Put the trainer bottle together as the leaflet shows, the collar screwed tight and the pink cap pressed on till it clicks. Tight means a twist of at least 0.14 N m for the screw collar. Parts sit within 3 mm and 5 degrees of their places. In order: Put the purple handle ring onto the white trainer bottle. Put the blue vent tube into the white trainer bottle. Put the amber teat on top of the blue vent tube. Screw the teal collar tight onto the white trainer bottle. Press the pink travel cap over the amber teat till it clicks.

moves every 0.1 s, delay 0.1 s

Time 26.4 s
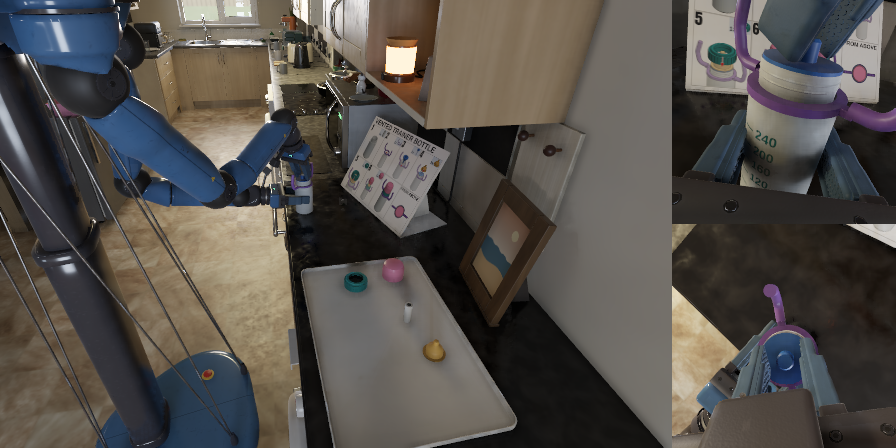C532 R474634548518591536589500455030e429601458 L477652548597509521521500402060e353618503

R507469485
R515472471500501500500
R521483460499503500500
R524495453498505501500
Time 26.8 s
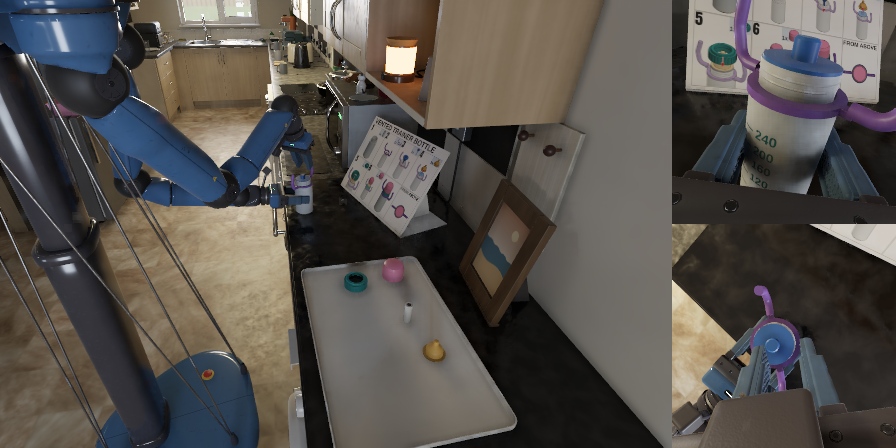C532 R477622542518591537589500455030e431601457 L477652548597509521521500402060e353618503

R525503451498508502500
R526506451497511502532
R526508451497512501500
R525510452497513501500
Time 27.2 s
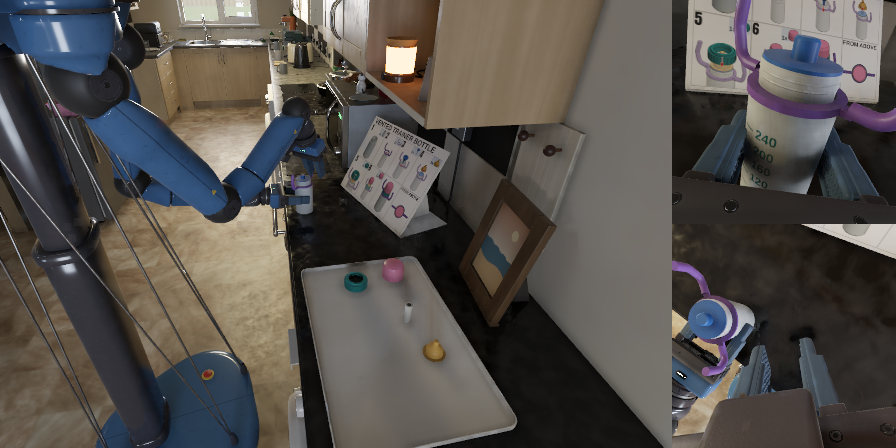C532 R488621521520593532583501445030e434606447 L477652548597509521521500402060e353618503

R524511452497513502500
R524511452497512502500
R524512452497512502500
R524512452497513503500
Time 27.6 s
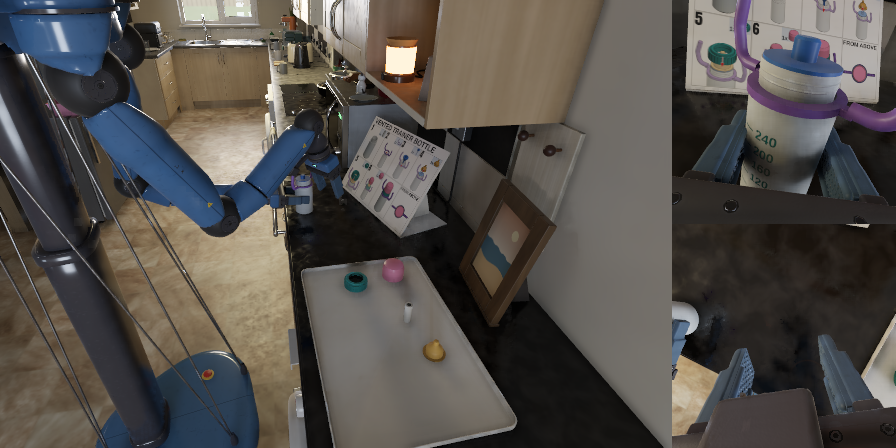C532 R499626500523594524572500430062e435609438 L477652548597509521521500402060e353618503

R524512452498513503500
R524512453498512502500
R524512453498512502500
R524512453498512503500
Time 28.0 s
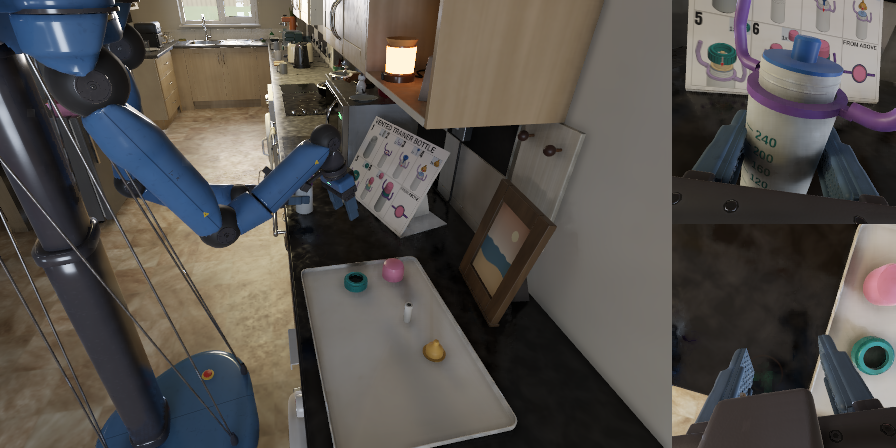C532 R510632479523596517557501418062e437611430 L477652548597509521521500402060e353618503

R524511453498512503500
R524511453498512502500
R523511452498513502500
R523512452498513503500
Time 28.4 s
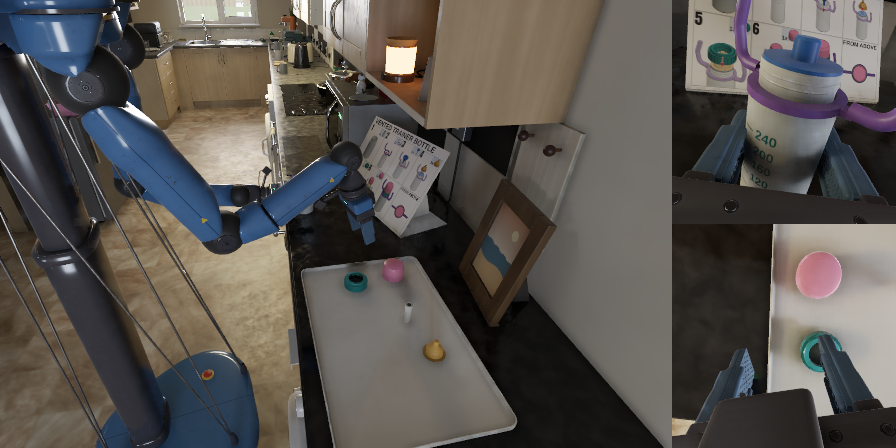C532 R521637458521597510541501409062e441611424 L477652548597509521521500402060e352618503

R523511453499512503500
R523511454499512503500
R523511453499512503500
R524511453499512502500
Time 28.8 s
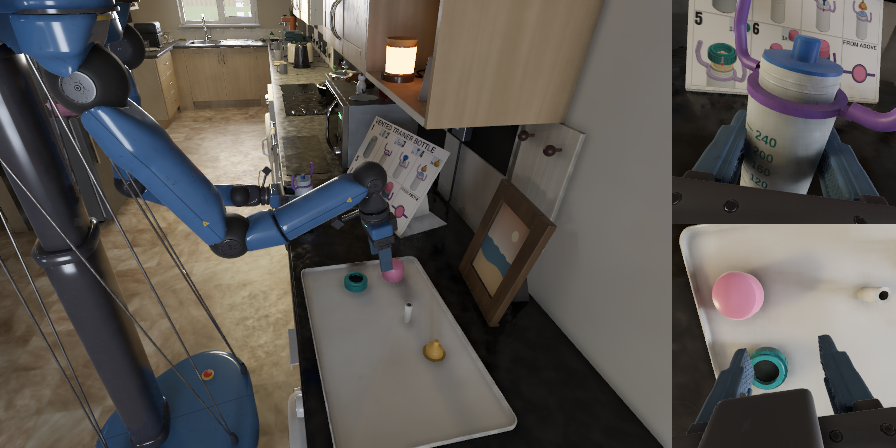C532 R532642438518598505523501403062e447608418 L477652548597509521521500402060e352618503

R523511453499512502500
R523510453499512503500
R523509453499512503500
R523509454500512503500
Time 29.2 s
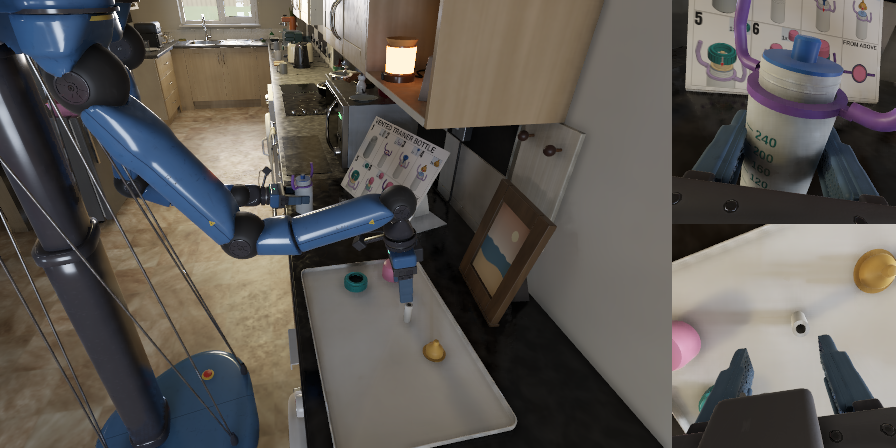C532 R543647417514599501504500400062e456603412 L477652548597509521521500402060e352618503

R523509455500509502500
R522508458500506501500
R517505467500504500500
R511503477
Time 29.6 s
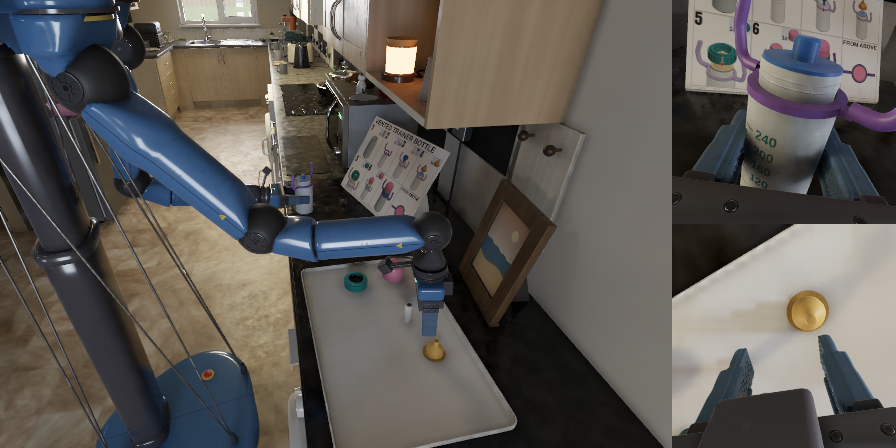C532 R553652397510600499490500401062e467594404 L477652548597509521521500402060e352618503

R506501489
hold
R500499501
hold
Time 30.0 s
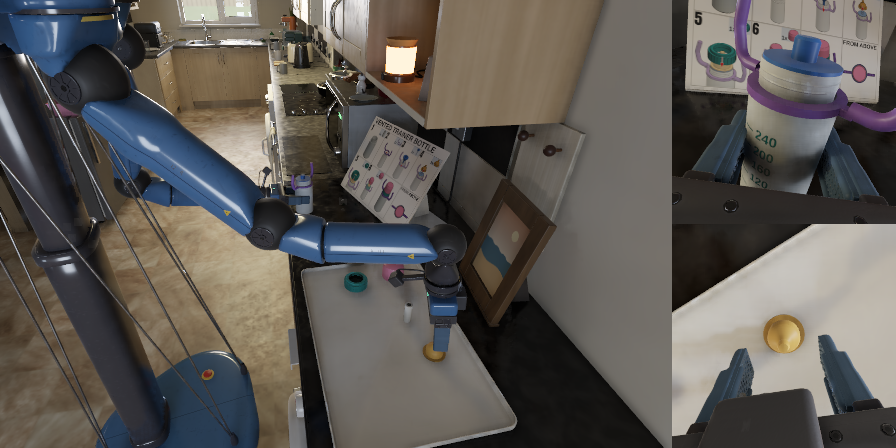C532 R556653390510599499488500401062e471590401 L477652548597509521521500402060e353618503

hold
hold
hold
R500501500
hold
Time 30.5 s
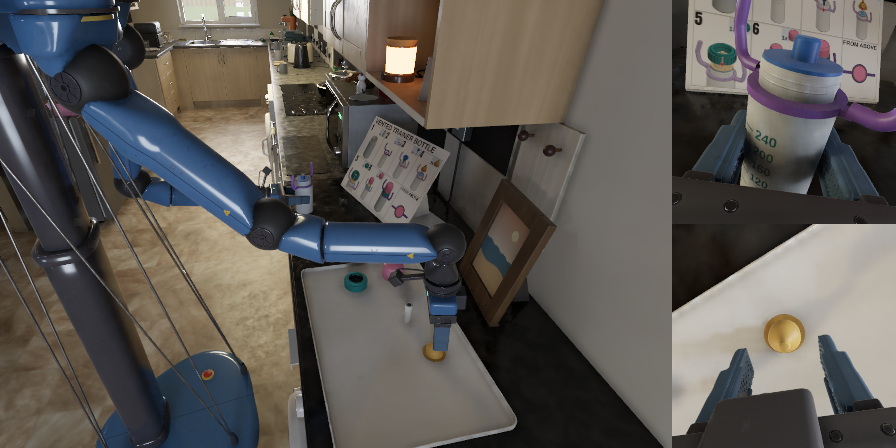C532 R556653391510599499489500401062e471590401 L477652548597509521521500402060e353618503

hold
hold
R499508501
R499517501
R500522500
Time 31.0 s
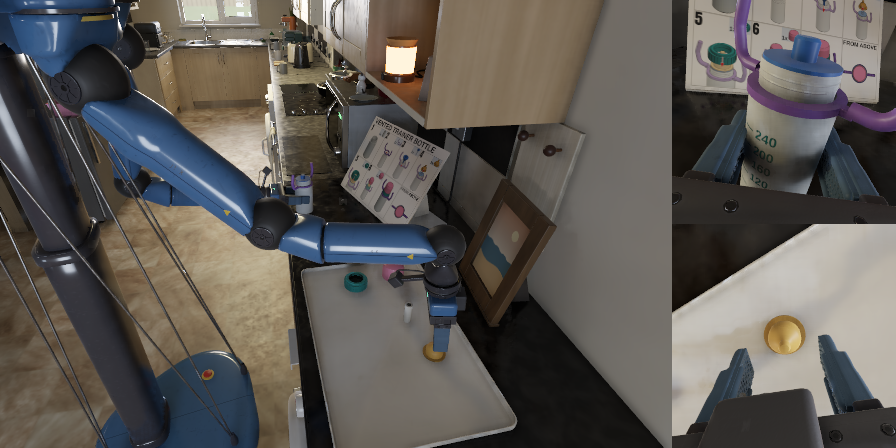C532 R556654391510599499489500401062e471590401 L477652548597509521521500402060e353618503

R501522500500500500486
R500518500
R499512500
R499506500
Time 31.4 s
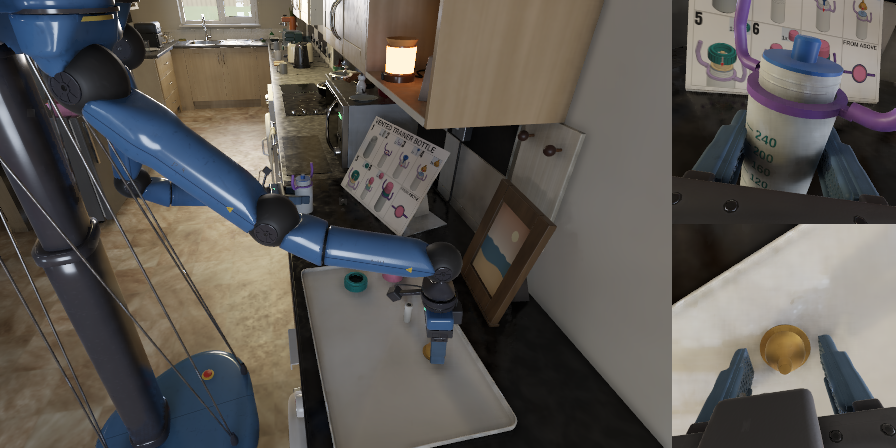C532 R556664391510600499489500401062e473588401 L477652548597509521521500402060e353618503

R500501500
hold
R500499500500500500479
hold
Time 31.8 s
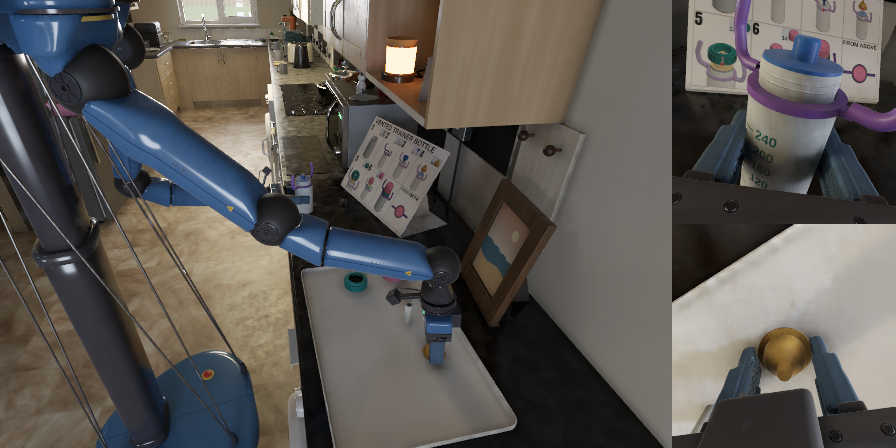C532 R556665391510600499489500401048e473587400 L477652548597509521521500402060e353618503

hold
hold
R500498500
R500492500
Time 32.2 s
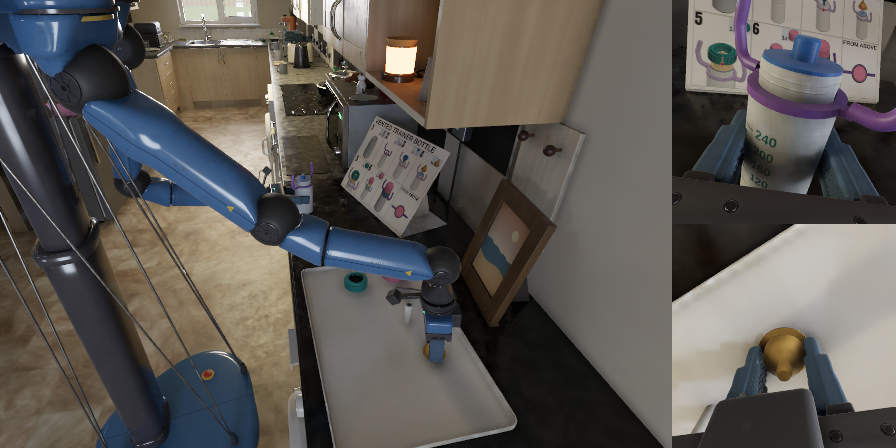C532 R556665391510600499489500401036e473587400 L477652548597509521521500402060e353618503

R500484500
R500477500
R499474500
R499477500
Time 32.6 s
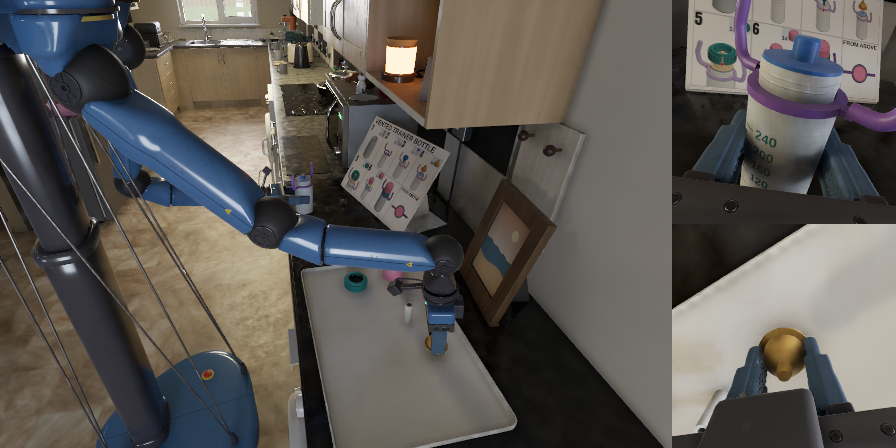C532 R556657391510599499489500401036e472589401 L477652548597509521521500402060e353618503

R500484500
R500492500
hold
hold
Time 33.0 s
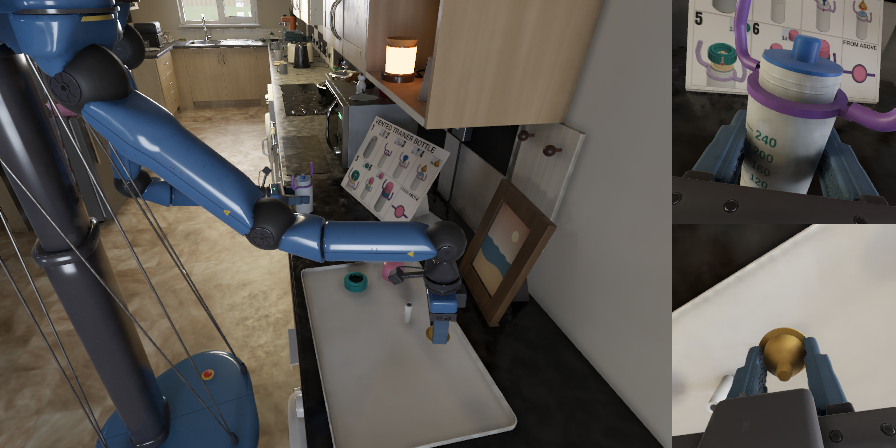C532 R556651391510600499489500401036e471590401 L477652548597509521521500402060e353618503

hold
R494497511
R487494524500499500500
R481492536499496500500
R478490544500494500500
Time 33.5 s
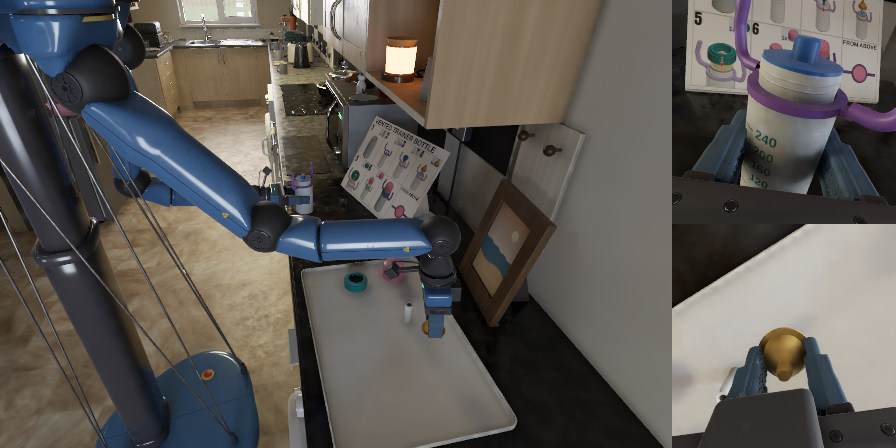C532 R553650396510599499489500401036e468593403 L477652548597509521521500402060e353618503

R476490547500491500500
R475490547500489500500
R476490547500488500500
R476490547501488500500
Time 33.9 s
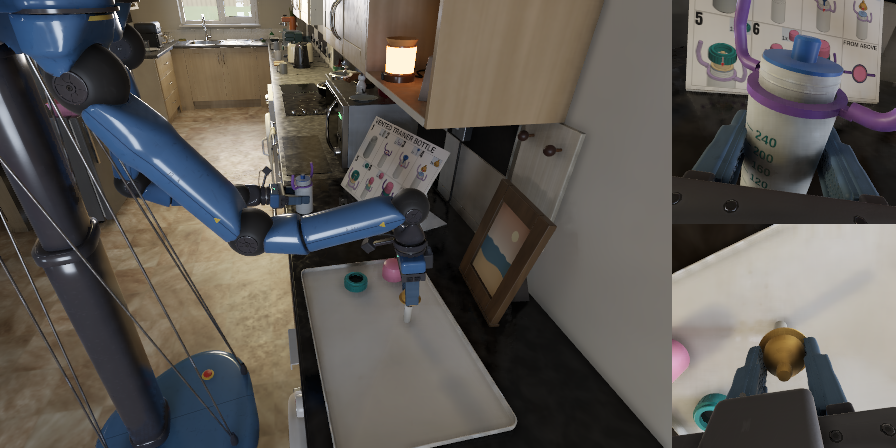C532 R543646416511599500502499400036e458602412 L477652548597509521521500402060e353618503

R476490548501488499500
R476490548500488499500
R476489548500487499500
R476489548501487498500
